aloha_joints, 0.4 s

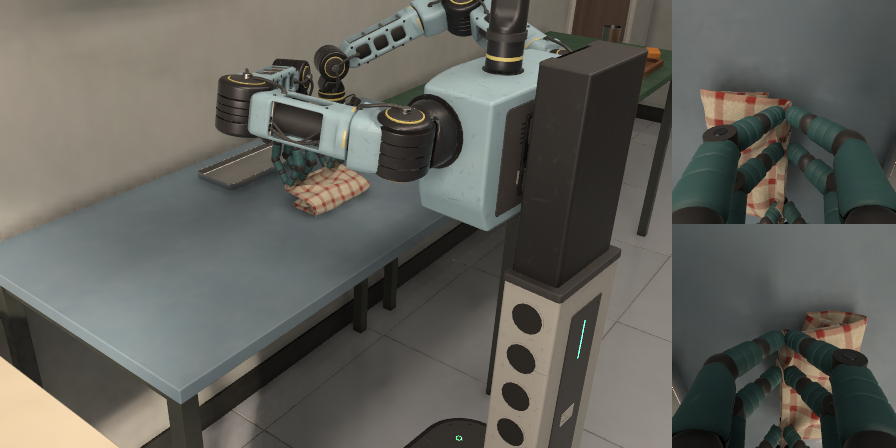R joints 114 12 -125 84 -61 67 54, 499 -47 63, -2 -1 -100, -100 -6 2, 0, tips 18 -7 132, 19 8 132, -19 7 133, -19 -8 132. L joints 96 26 -100 89 -83 83 66, 493 78 62, -2 0 -100, 100 6 -2, 0, tips 19 8 132, 19 -7 132, -19 -7 132, -19 9 132. Torso joints 649. Base. Camera -588 1058 715, 62 -63 -47, -72 -70 0
[1.683, 0.454, -1.753, 1.557, -1.457, 1.448, 1.144, 0.00, 0.019, 0.008, 0.132, 0.019, -0.007, 0.132, -0.019, -0.007, 0.132, -0.019, 0.009, 0.132, 1.989, 0.218, -2.173, 1.457, -1.057, 1.173, 0.942, 0.00, 0.018, -0.007, 0.132, 0.019, 0.008, 0.132, -0.019, 0.007, 0.133, -0.019, -0.008, 0.132, 0.649, 0.000, 0.000, 0.000]

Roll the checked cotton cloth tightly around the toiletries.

[1.611, 0.420, -1.789, 1.478, -1.517, 1.374, 1.108, 0.00, 0.019, -0.015, 0.119, 0.019, 0.027, 0.109, -0.019, 0.026, 0.110, -0.019, -0.024, 0.110, 1.895, 0.177, -2.204, 1.373, -1.100, 1.113, 0.920, 0.00, 0.018, 0.016, 0.118, 0.019, -0.026, 0.109, -0.019, -0.027, 0.109, -0.019, 0.024, 0.110, 0.649, 0.000, 0.000, 0.000]
